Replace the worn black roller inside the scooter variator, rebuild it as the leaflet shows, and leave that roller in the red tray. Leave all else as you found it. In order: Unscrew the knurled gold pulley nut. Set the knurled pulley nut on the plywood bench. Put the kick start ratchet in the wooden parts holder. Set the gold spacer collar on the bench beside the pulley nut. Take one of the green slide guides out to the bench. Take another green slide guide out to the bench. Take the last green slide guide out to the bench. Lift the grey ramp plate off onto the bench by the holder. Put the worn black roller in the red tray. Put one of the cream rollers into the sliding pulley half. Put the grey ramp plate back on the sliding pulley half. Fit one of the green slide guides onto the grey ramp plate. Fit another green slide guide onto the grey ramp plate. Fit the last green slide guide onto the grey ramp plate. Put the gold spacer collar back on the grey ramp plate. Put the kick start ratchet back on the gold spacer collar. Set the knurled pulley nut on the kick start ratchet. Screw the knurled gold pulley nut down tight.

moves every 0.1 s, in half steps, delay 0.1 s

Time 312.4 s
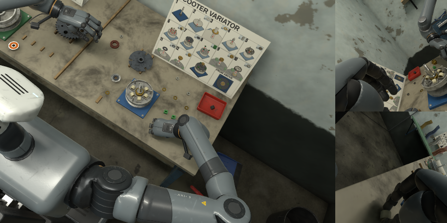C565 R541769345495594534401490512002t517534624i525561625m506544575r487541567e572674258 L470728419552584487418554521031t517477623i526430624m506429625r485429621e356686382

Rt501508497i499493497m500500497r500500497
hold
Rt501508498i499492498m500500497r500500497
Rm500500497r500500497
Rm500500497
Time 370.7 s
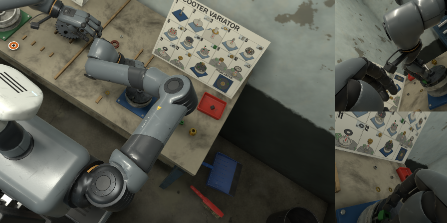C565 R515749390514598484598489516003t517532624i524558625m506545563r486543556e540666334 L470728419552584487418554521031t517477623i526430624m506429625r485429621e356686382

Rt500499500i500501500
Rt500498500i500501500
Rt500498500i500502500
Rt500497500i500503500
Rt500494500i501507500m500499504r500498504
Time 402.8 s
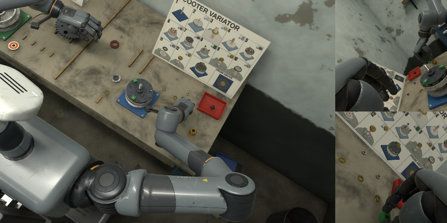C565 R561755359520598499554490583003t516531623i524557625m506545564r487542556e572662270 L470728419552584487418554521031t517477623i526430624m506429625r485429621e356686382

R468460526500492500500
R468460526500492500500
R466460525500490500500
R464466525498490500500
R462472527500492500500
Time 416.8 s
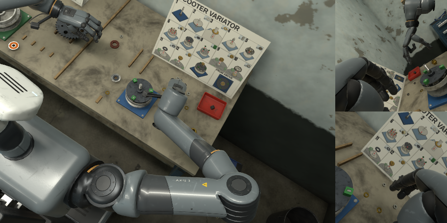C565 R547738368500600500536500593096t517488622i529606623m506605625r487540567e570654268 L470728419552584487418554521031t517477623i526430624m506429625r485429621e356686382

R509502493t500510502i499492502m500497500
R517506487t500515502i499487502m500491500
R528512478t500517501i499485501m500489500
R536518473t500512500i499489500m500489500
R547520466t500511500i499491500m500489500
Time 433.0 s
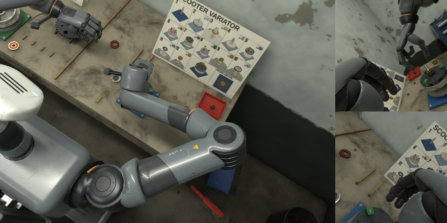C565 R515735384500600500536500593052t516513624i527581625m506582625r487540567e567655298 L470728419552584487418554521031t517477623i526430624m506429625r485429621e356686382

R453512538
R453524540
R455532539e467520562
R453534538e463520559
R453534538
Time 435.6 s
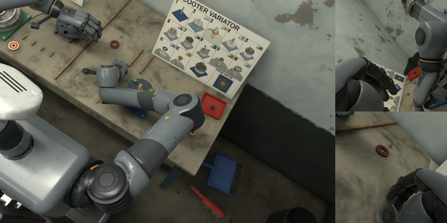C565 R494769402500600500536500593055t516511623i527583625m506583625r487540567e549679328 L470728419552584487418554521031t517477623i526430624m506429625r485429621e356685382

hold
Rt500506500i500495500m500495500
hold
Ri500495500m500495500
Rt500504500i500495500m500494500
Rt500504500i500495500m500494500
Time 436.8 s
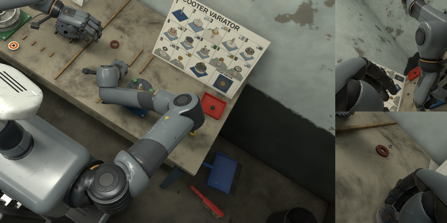C565 R494769402500600500536500593038t516517624i526572625m506572625r487540567e549679328 L470728419552584487418554521031t517477623i526430624m506429625r485429621e356685382

hold
Rt500510499i500495499m500494499r500500497
R500500500m500494499r500500497
Ri500494499
Rt501510498r500500497
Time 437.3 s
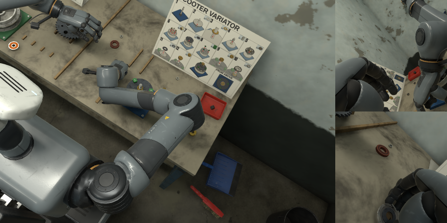C565 R494769402500600500536500593035t516520624i526572624m506571625r487540562e549679328 L470728419552584487418554521031t517477623i526430624m506429625r485429621e356685382

hold
R500498500t501511498m500494498r500500497
R500492500r500501497
R502482498
R502472498
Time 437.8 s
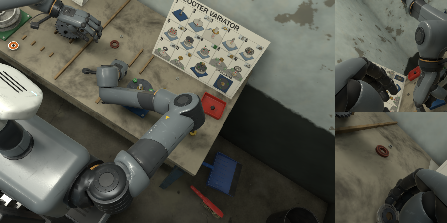C565 R494768402500600500536500593035t516520623i526572624m506571625r487541558e549678328 L470728419552584487418554521031t517477623i526430624m506429625r485429621e356685382

R502466500r500501499e504472498
R500460500
R502458498
R506458494
R511460491
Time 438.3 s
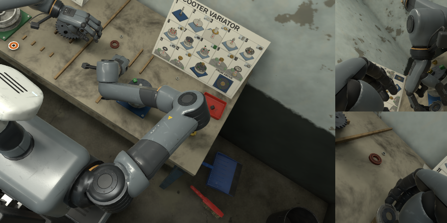C565 R495759401500600501536499593035t516520623i526572624m506571625r487542556e551672327 L470728419552584487418554521031t517477623i526430624m506429625r485429621e356686382

R513460489
R513460489e511468485
R511460487
R513460487
R513462487
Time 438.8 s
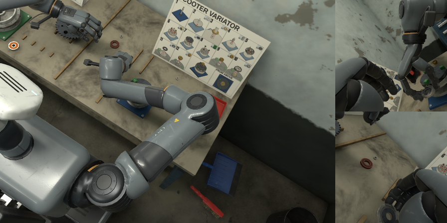C565 R498748398500600501536500593035t516520623i526572624m506571625r487542556e554664322 L470728419552584487418554521031t517477623i526430624m506429625r485429621e356685382

R513462489
R513462489
R517466485
R520474482e512476473
R524480478
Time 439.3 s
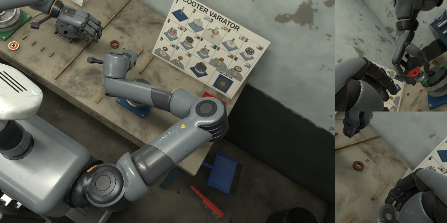C565 R502738395500600501536499593035t516520623i526572624m506571625r487542556e558659316 L470728419552584487418554521031t517477623i526430624m506429625r485429621e356685382

R528488476
R532494474
R532496472
R532496472
R532494472
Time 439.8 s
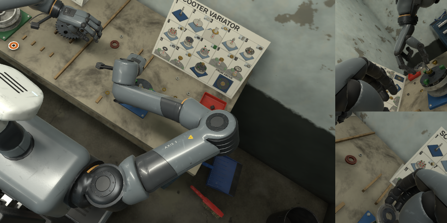C565 R510736388500600501536499593035t516520623i526572624m506571625r487542556e563656306 L470728419552584487418554521031t517477623i526430624m506429625r485429621e356686382

R530496474e513490461
R530498474e511490463
R528504478
R519512483
R513518491498500500500
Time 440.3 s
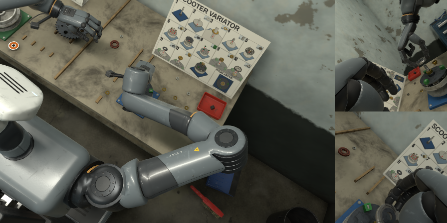C565 R518736381500600501536499593035t516520623i526572624m506571625r487542556e567654296 L470728419552584487418554521031t517477623i526430624m506429625r485429621e356686382

R508514497
R504510498
hold
hold
hold
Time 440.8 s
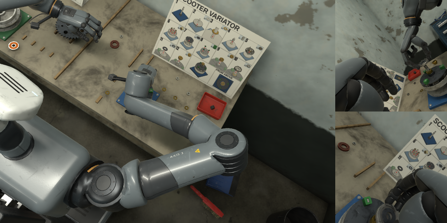C565 R520739380500600500536500593035t516520623i526572624m506571625r487542556e568656295 L470728419552584487418554521031t517477623i526430624m506429625r485429621e356686382

R500500502
R500502504
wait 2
R500500498
hold
R500500500
hold
R500502500
hold
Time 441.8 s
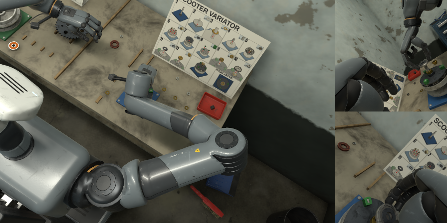C565 R520739381500600500536500593034t516520623i526572624m506571625r487542556e568656295 L470728419552584487418554521031t517477623i526430624m506429625r485429621e356686382

R500502500
R500502500
R500504500
hold
R500502500
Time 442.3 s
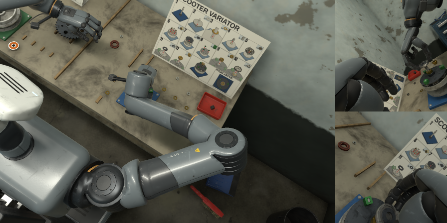C565 R520740381500600500536500593034t516520623i526572624m506571625r487542556e568657295 L470728419552584487418554521031t517477623i526430624m506429625r485429621e356686382

R500502500
R500502500
R500502500
R498504498
R498504498
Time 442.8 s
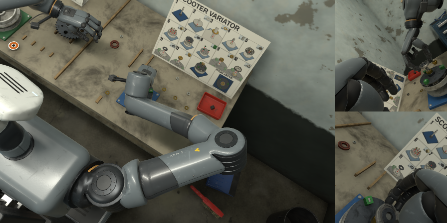C565 R520741381500600500536500593034t516520623i526572624m506571625r487542556e568658296 L470728419552584487418554521031t517477623i526430624m506429625r485429621e356686382

hold
R500502500
R500504500
hold
R500502500
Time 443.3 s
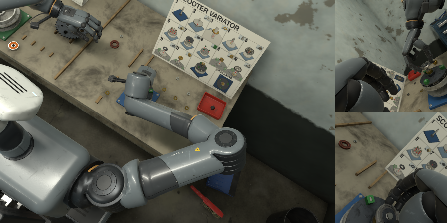C565 R520742381500600500536500593034t516520623i526572624m506570625r487542556e568658296 L470728419552584487418554521031t517477623i526430624m506429625r485429621e356686382

hold
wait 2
R500500500
R500502500
hold
R502502500
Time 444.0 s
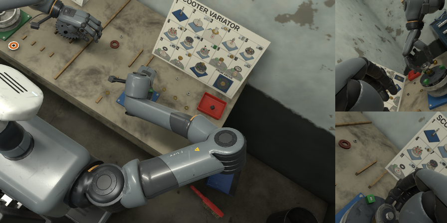C565 R520742381500600500536500593034t516520623i526572624m506570624r487542556e568659296 L470728419552584487418554521031t517477623i526430624m506429625r485429621e356686382

R500504500
hold
R500502498
R500502498
R500504500
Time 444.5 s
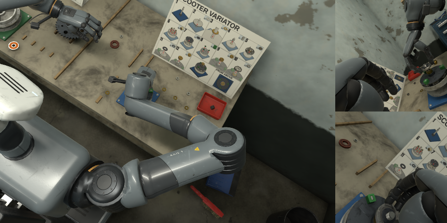C565 R520743381500600500536500593034t516520623i526572624m506570624r487542556e568659296 L470728419552584487418554521031t517477623i526430624m506429625r485429621e356686382

R500504500
R500504500
hold
R500502500
R500504498
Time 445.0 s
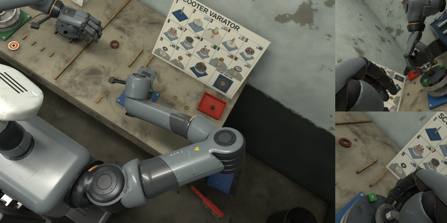C565 R520744381500600500536500593034t516521623i526572624m506570624r487542556e568660297 L470728419552584487418554521031t517477623i526430624m506429625r485429621e356686382

R500504498m500496499r500501500
R500504500
hold
R500502500
R500504500
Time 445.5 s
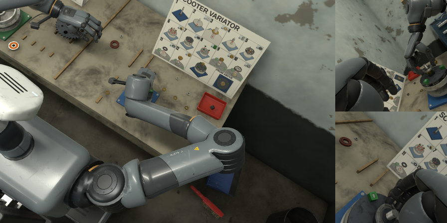C565 R520745381500600500536500593034t516521623i526572624m506571625r486543556e568661297 L470728419552584487418554521031t517477623i526430624m506429625r485429621e356686382

hold
R500502500
R500502500
R500502498
R500502498
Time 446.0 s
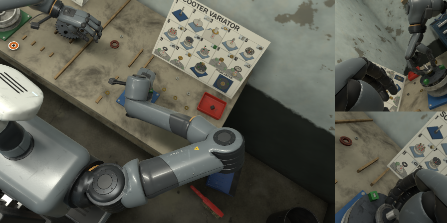C565 R520746381500600500536500593034t516521623i526572624m506571625r486543556e568661297 L470728419552584487418554521031t517477623i526430624m506429625r485429621e356686382

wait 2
Rt500505500i500497500m500498500
Rt500499500i500499500m500499500
Ri500501500m500501500
Rt500498500i500502500m500502500
Rt500498500i500503500m500503500
Rt500497500i500503500m500503500
Rt500495500i501506500m500507500r500499504
Rr500497506
Rr500497507
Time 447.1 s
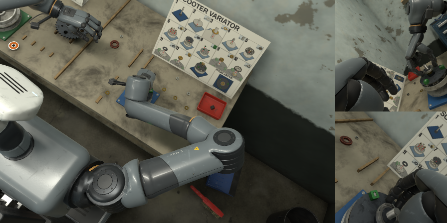C565 R520747381500600500536500593043t516516624i526577625m506576625r486543557e568661297 L470728419552584487418554521031t517477623i526430624m506429625r485429621e356686382

Rt501499500r500499505
Rr500500504
Rr500500503
hold
hold
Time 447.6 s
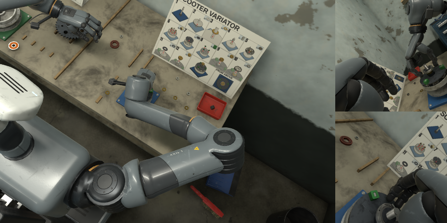C565 R520747381500600500536500593049t517514624i527580625m506580625r487540566e568661297 L470728419552584487418554521031t517477623i526430624m506429625r485429621e356686382

R500494500
R500486500
R500476500e498480496
R500470500e498476494
R498468500e499480492
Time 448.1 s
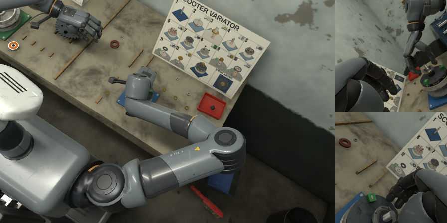C565 R520743381500600500536500593049t517514624i527580625m506580625r487540566e568659296 L470728419552584487418554521031t517477623i526430624m506429625r485429621e356686382

R498470500e499482490
R500474500e499484492
R500480500
R500490498
hold
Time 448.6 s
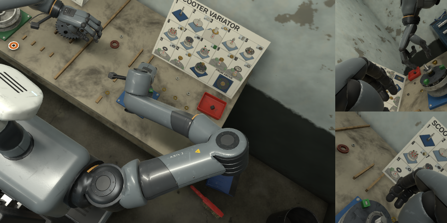C565 R520736381500600500536500593049t517514624i527580625m506580625r487540566e568655294 L470728419552584487418554521031t517477623i526430624m506429625r485429621e356685382

hold
hold
R508498495t500503500i500499500m500498499
R519496487t500507500i500497500m500496499r500500499
R534494479t500502500i500499500m500499500r500501500
R544494473t500499500r500500501
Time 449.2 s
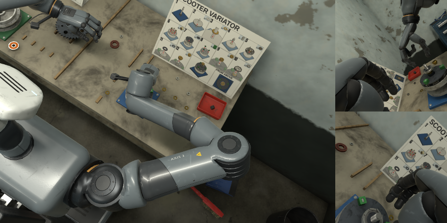C565 R522736379500600500536500593043t517518624i526578625m506577624r487540566e569655292 L470728419552584487418554521031t517477623i526430624m506429625r485429621e356686382

R551500468r500500501
R557508464
R561514463e503500434
R561516463e501500436
R559518463e499504438
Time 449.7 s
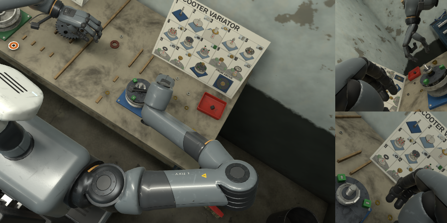C565 R538737370500600500536500593046t517515624i526579625m506578625r487540567e571655275 L470728419552584487418554521031t517477623i526430624m506429625r485429621e356686382

R559520463e497504442
R559520463
R561518463
R561518463
R559518463
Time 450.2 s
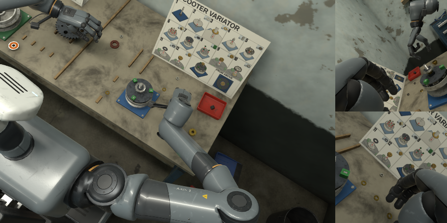C565 R554742360500600500536500593046t517515624i526579625m506578625r487540567e570656259 L470728419552584487418554521031t517477623i526430624m506429625r485429621e356686382

R559520463
R559520465
R557522466
R553526468
R542540473
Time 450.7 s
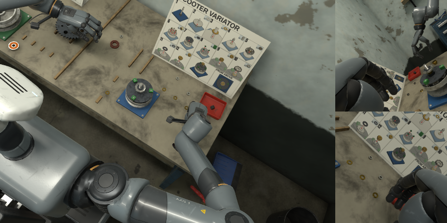C565 R570748350500600500536500593046t517515624i526579625m506578625r487540567e567657249 L470728419552584487418554521031t517477623i526430624m506429625r485429621e356686382

R530552478
R521556486
R517552489
R511540493
R506528494e507506513
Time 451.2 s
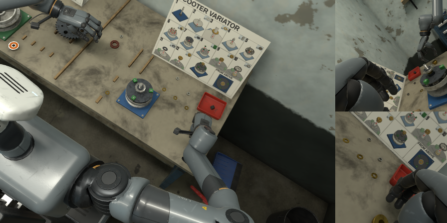C565 R577762345500600499536501593046t517515624i526579625m506578625r487540567e568661250 L470728419552584487418554521031t517477623i526430624m506429625r485429621e356686382

R502514498
hold
hold
hold
R500502500
R500504500
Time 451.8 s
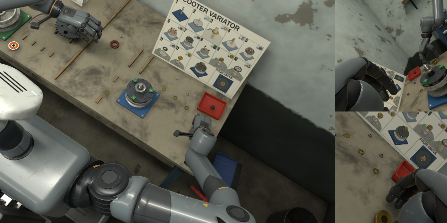C565 R577764345500600500536500593046t517515624i526579625m506578625r487540567e569662251 L470728419552584487418554521031t517477623i526430624m506429625r485429621e356685382

R500506500
R500508500
R500512500
R500512500
R500512500
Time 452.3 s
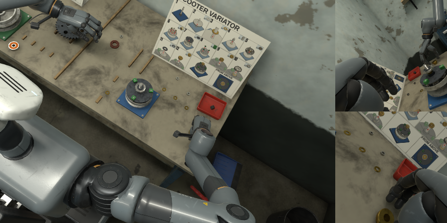C565 R577767345500600500536500593046t517515624i526579625m506578625r487540567e569663252 L470728419552584487418554521031t517477623i526430624m506429625r485429621e356685382

R500512500
R500508500
R500504500
R500502500
hold
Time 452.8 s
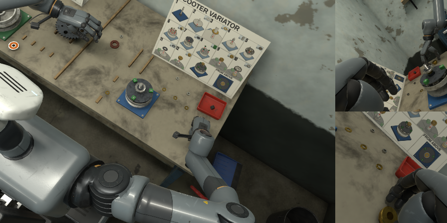C565 R577769345500600500536500593046t517515624i526579625m506578625r487540567e570664253 L470728419552584487418554521031t517477623i526430624m506429625r485429621e356685382

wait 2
Rt500505500i500495500m500495500
hold
Rt500505500i500495500m500495500
Rt500504500i500495500m500495500
Rt500504500i500495500m500495500
